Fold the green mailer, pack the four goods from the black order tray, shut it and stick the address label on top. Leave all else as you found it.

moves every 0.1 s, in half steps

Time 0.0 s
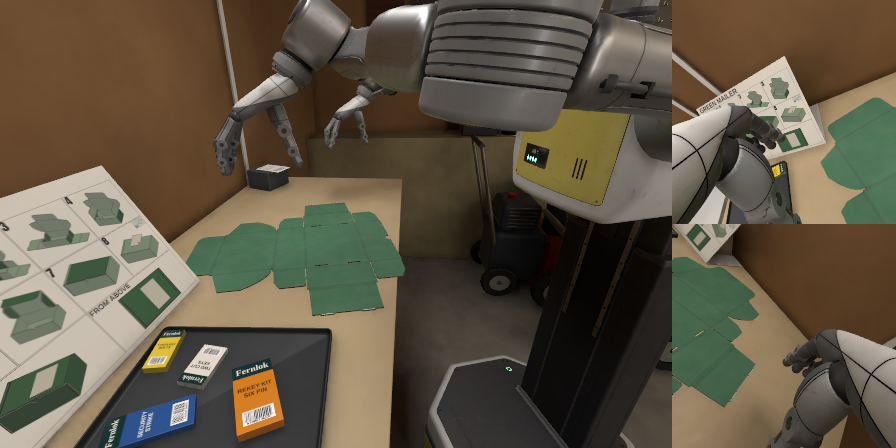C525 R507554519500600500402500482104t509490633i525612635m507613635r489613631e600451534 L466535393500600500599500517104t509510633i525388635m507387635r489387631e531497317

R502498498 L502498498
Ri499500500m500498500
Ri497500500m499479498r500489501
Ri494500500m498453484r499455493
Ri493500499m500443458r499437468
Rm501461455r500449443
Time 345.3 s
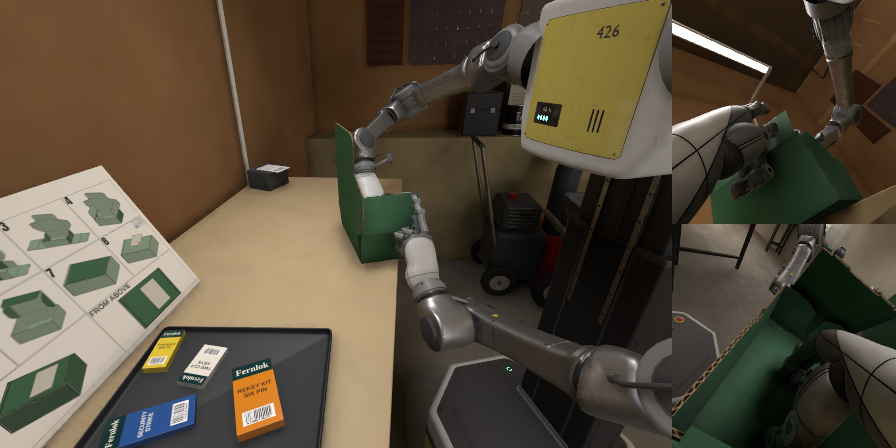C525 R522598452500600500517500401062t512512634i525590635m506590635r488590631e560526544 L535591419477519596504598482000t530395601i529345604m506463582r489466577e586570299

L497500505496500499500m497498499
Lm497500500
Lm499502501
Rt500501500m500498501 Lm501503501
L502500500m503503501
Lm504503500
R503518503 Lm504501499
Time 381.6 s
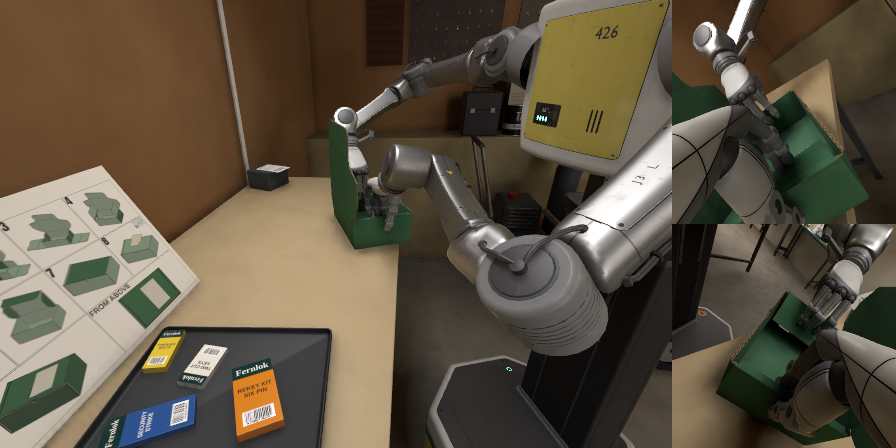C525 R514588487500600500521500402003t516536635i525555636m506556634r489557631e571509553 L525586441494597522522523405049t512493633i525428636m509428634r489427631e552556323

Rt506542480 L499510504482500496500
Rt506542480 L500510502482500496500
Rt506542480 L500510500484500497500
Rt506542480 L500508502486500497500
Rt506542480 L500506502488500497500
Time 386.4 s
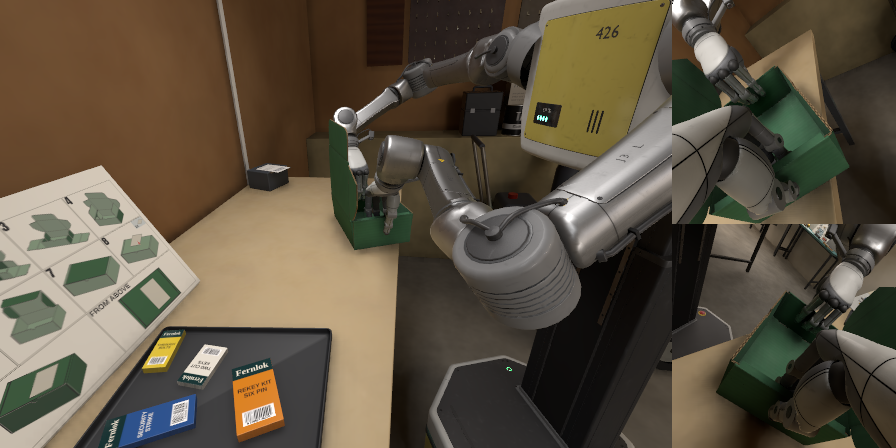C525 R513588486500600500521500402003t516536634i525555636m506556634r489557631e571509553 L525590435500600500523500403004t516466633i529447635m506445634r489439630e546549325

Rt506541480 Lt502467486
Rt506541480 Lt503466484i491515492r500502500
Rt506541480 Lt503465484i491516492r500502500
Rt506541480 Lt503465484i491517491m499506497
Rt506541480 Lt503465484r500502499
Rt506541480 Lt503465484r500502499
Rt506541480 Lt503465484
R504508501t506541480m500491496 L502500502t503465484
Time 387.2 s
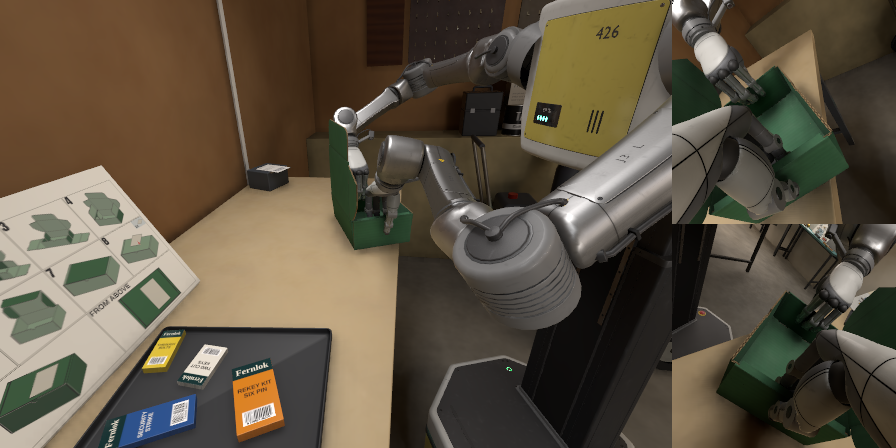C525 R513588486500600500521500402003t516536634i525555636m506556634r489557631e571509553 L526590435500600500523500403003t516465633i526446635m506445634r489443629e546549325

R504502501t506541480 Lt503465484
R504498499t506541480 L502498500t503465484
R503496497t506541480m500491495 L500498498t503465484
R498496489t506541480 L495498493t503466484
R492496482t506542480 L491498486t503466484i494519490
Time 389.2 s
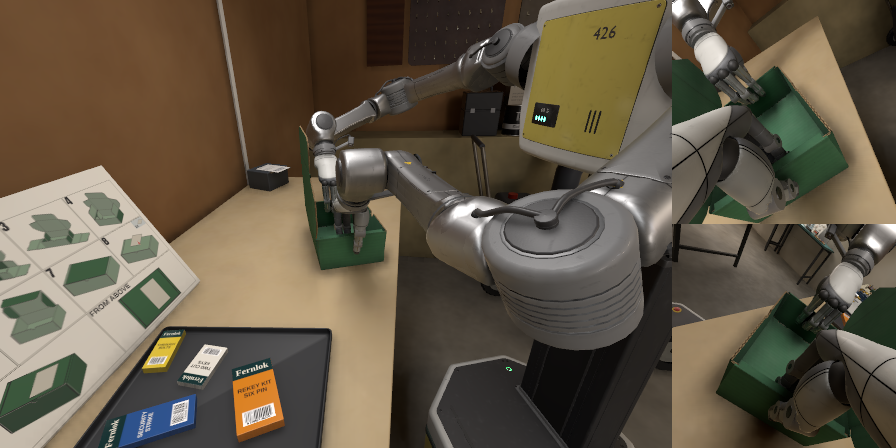C525 R495588464500600500518500402003t516536635i525555636m506556634r489556631e551521540 L505590412500600500519500402004t516464633i525445635m506444635r489444630e545537308

R478500469t506542480i494477489 L476498472t502466484m500506497
R478500469t506542480 L476500470500502500500t501466484
R481500467t506542479 L476500470t501466484
R479500467500502502500t506542479 L476498470t501466484
R478498469t506542479 L476498472500502500500t501466484
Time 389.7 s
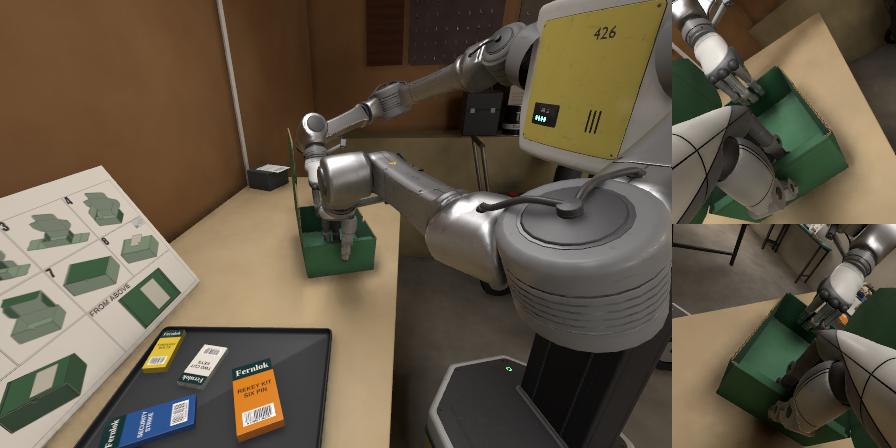C525 R489588456500600500516500401003t516536635i525555636m506556634r489556631e544524534 L498590404500600500518500402004t516464633i525445635m506444635r489444630e545534304

R481498473500502500500t506542479 L477500474t501466484r500503499e493482494
R485498476t506542479 L482500480t501466484
R488498481t506542479 L487498483t501466484
R493498486500502502500t506542479 L492498488t501466484r500504498
R498498491t506542479 L495498493t501466484
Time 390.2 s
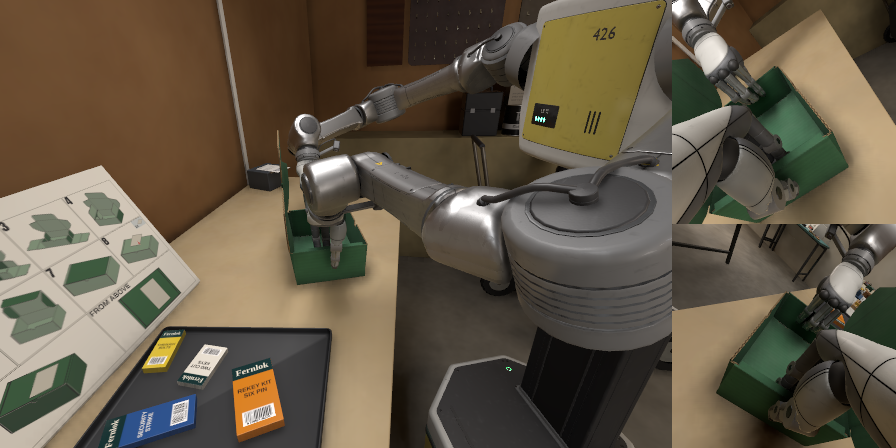C525 R484588451501600501515500401003t516536635i525555636m506556634r489556631e540525530 L493590398500600501517501402004t516464633i525445635m506444635r488444630e545531301

Rt506542479 L500498498t501466484m500506498
Rt506542479 Lt501466484
Rt506542479 Lt501466484
Rt504529489i496485493m499494497r500497499 L502500500t501466484m499505497
Rt501507498i499496498m500499499r500499500 L502504498t501466484
Rt500499500i502500500m500501500r500501500 L502506498t501466484
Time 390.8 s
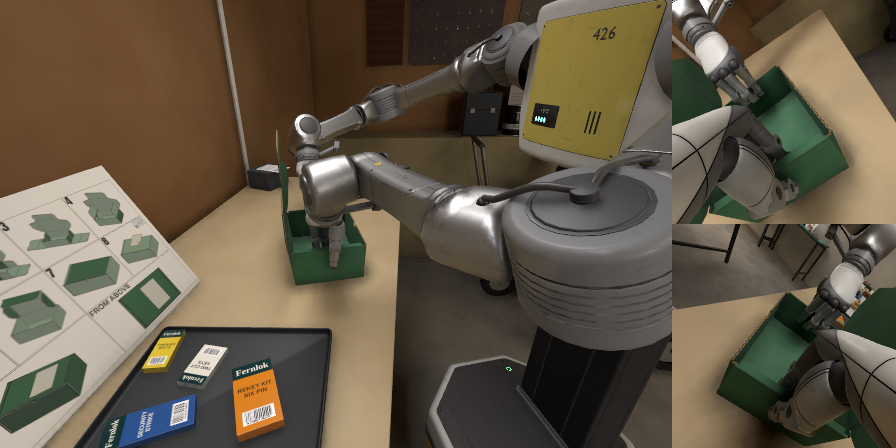C525 R484588450500600500515500401005t516535635i521556636m506556634r489557632e540525530 L493590398500600501517501402004t516464633i525445635m507444635r488444630e545531301

Ri502501501 L502510498t501466484
Ri501501500m500501500r500501500 L502514498t500466484
Rt500501500i500501500m500501500r500502500 L502516498t500466484
R502496498t500498499i501505500m500504500r500504500 L502520498t500466484
R502488498500498500500t500497499i501513500m500508501r500509500 L502524498t500466484
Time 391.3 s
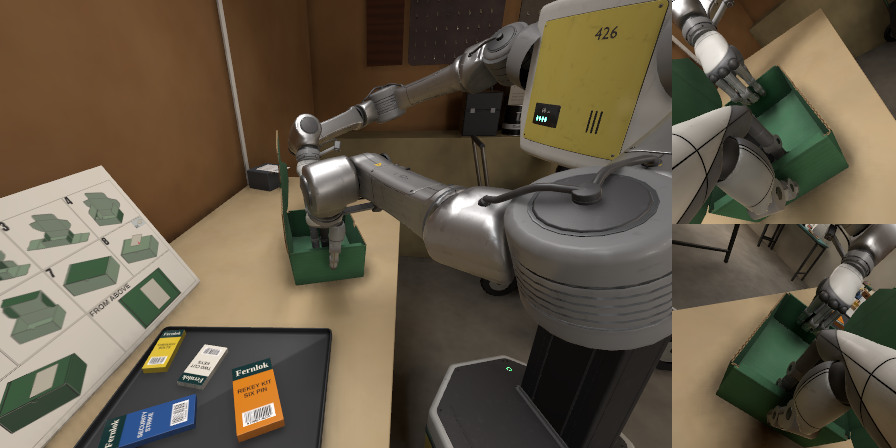C525 R485587450500600500515500401009t515531635i524555636m506559634r489559632e540525530 L493590398499600501517501402003t516464632i525445635m506444634r488444630e545531302

R502478500t499495499i501520499m500511501r500509500 L502526498t503468486i494521489m499510495r500502500
R502466502500498500500t499494499i500511497m500512501r500510500 Lt503468486
R503458503498496498500t499493500i500511499m500511500r500510500 Lt503468486
R507458504495496497500t499492500i500509500m500511500r500511500 Lt504467485r501503499
R512460503490498498500i500509501m500508500r500510500 Lt504467485
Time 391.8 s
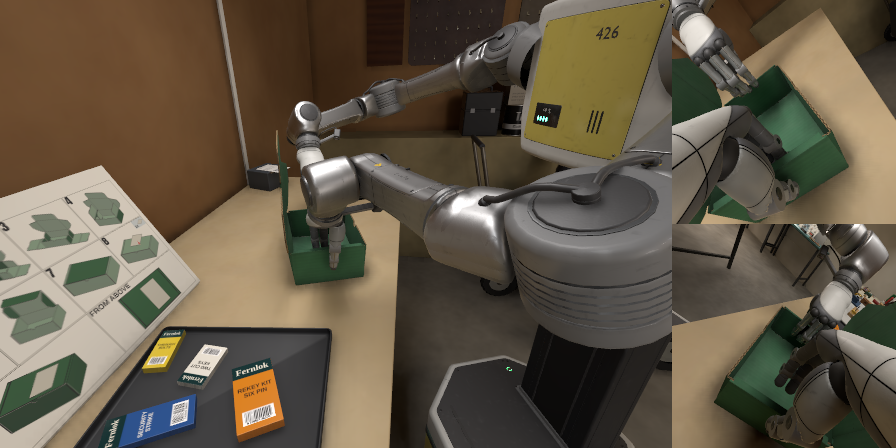C525 R486578451501600498518498402038t514522634i525576635m506577635r489576632e540521531 L493591398499600501517501402003t516465632i525446635m505445634r489444630e545531302

R518462502482500496500t500497500 Lt504467485
R520468500479500495500t500501500 Lt504467485
R516480500482500496500t500501500 Lt504467486
R509488498488500497500 Lt504467486
Lt504467486
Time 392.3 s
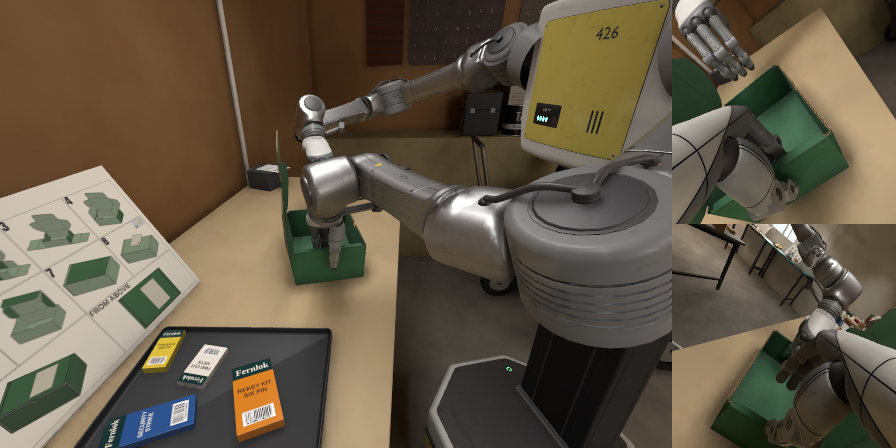C525 R490571450503599484518483403044t514520634i525581636m506581635r489582632e545522536 L493591398499600501518501402003t516465632i525446635m505445634r489444630e545531302

R500498498 Lt504467486
Lt504467486
Lt504467486
Lt504467486
Lt504467486
R498502500 Lt504467486
Lt504467486
Lt504467486
Lt504467486
Lt504467486
Lt504467486
Rt501505500i501507500m500502501 Lt504467486
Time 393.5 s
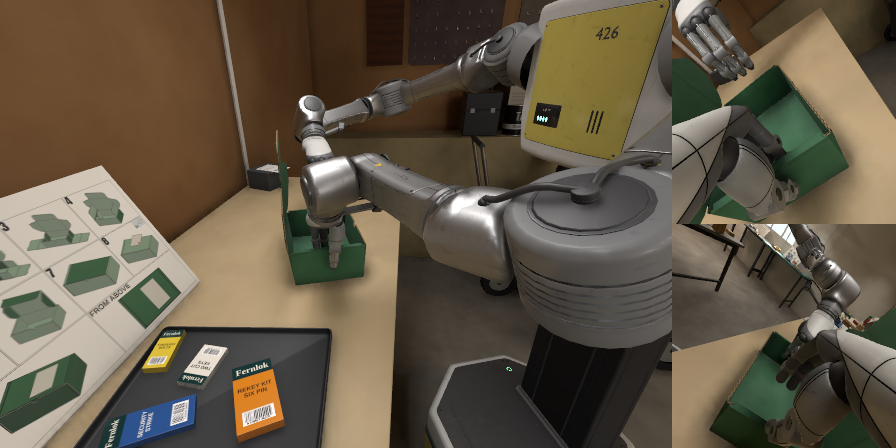C525 R490571450504598483518483403045t514520634i525581636m506581635r489582632e546523536 L493591398499600501518501402003t516465632i525446635m505445634r489444630e545531302

Rt505528499i502524498m500516503r499508501 Lt504467486
Rt510555489i503554485m500540501r498531499 Lt504467486
Rt514570472i503559473m499570482r495552490 Lt504467486
Rt511553471i502541475m498557478r494554480 Lt504467486
Rt507532476i500516487r495535481 Lt504467486
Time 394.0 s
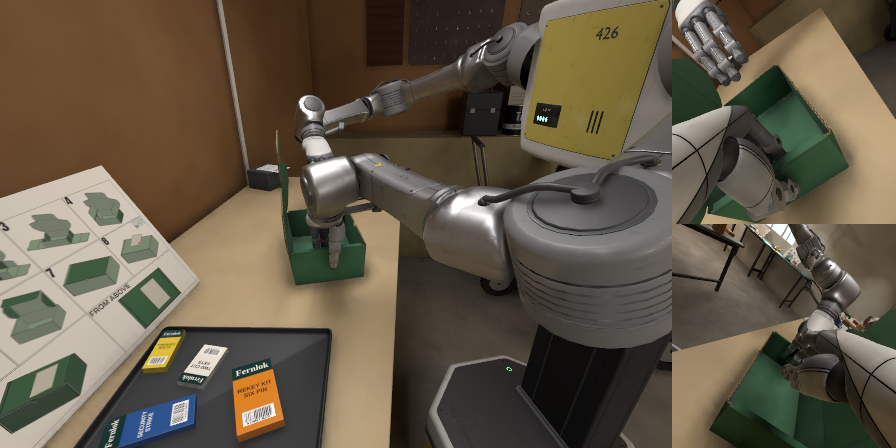C525 R490571450504598483518483403040t527592613i529647612m505650624r484635623e546522536 L493591398499600501518501402003t516465632i525446635m505445634r489444630e545531302

Rt503511490i500507493m499511490 Lt504467486
Rt501505495i500504496m500508493r499510490 Lt504467486
Rm501496503r501498502 Lt504467486
Rm501486512r504486511 Lt504467486
Rm502486512r506487511 Lt504467486
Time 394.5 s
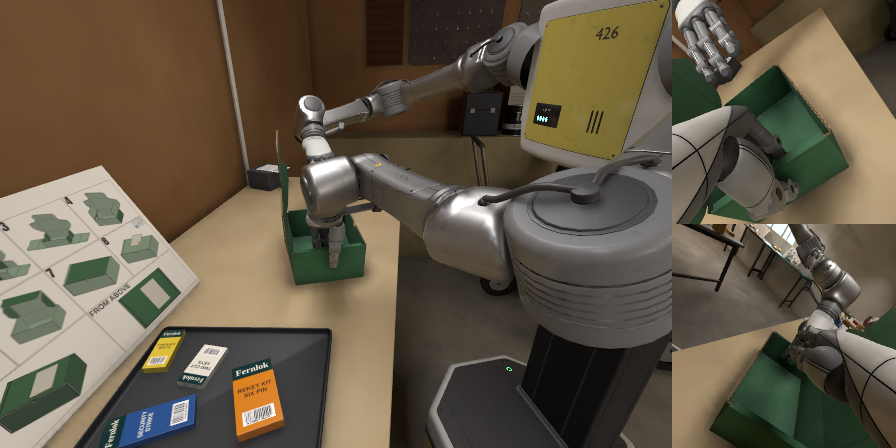C525 R490571450504598483518483403034t530604602i529655605m505655620r483647615e546522536 L493591398499600501518501402003t516465632i525446635m505445634r489444630e545531302

Rm502485510r504486510 Lt504467486
Rm502484509r502485509 Lt504467486
Rm503484508r499484508 Lt504467486
Rm501483507r496484507 Lt504467486
Rm498483506r494483506 Lt504467486
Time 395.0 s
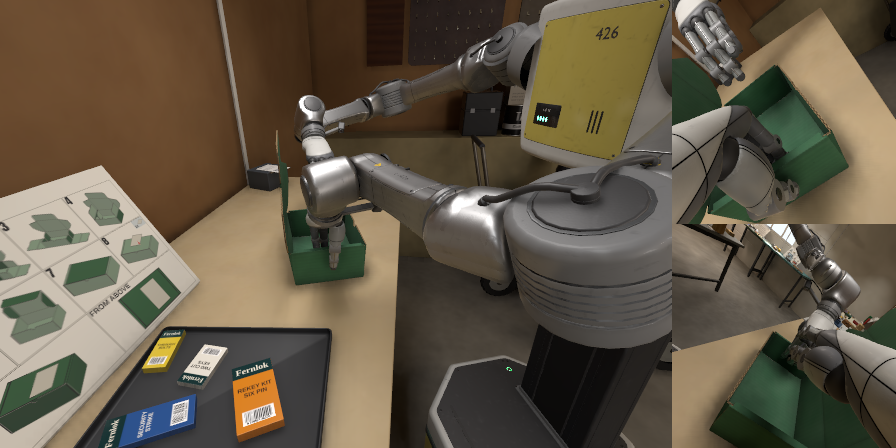C525 R490571450504598483518483403021t530605601i529655605m509629635r486622630e546522536 L493591398499600501517501402003t516465632i525446635m505445634r489444630e545531302

Rm496483505r496483505 Lt504467486
Rm497483503r499483503 Lt504467486
Rm499482502r501483502 Lt504467486
Rm500482501r502483501 Lt504467486
Rm500483500r502483500 Lt504467486
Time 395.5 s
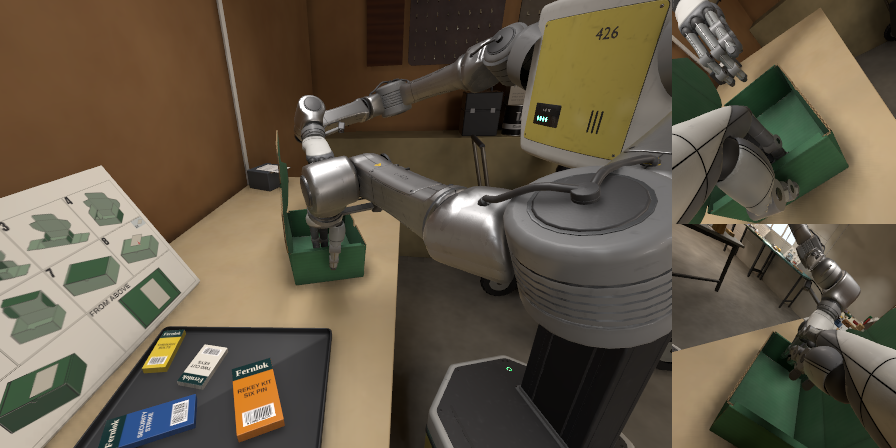C525 R490571450504598483518483403006t530605601i529655605m505599641r483593636e546522536 L493591398499600501517501402003t516465632i525446635m505445634r489444630e545531302

Rm500483499r502484499 Lt504467486
R502500492m500483498r502484498 Lt504467486
R503502484498500500500m500483497r502484497 Lt504467486
R504504474m500484495r502484496 Lt504467486
R505508466496500499500m500484494r502485495 Lt504467486
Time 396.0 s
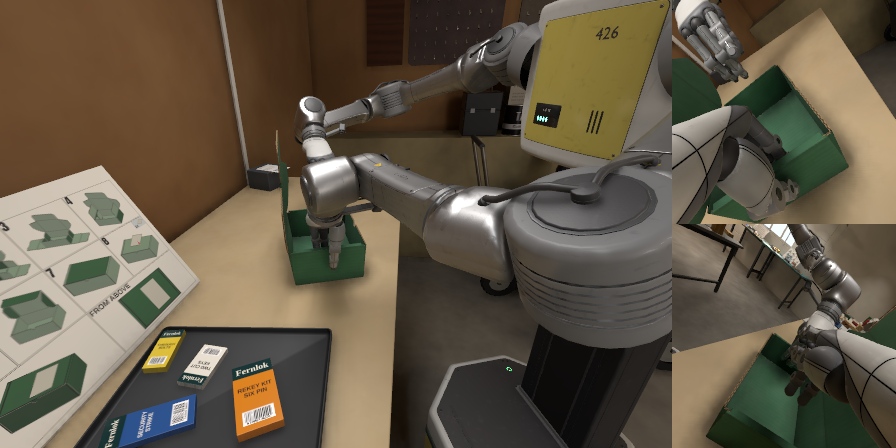C525 R491571447504598482518482403000t530605601i529655605m505571637r486566632e545524535 L493591398499600501518501402003t516465632i525446635m505445634r489444630e545531302

R506510462496500499500m500485493r502485494 Lt504467486
R509512461496500499500m500485492r502486493 Lt504467486
R510512457494500501500m500486492r501486492 Lt504467486
R510512457494500501500m500487491r501487491 Lt504467486
R507512459496500499500m500488490r502488490 Lt504467486
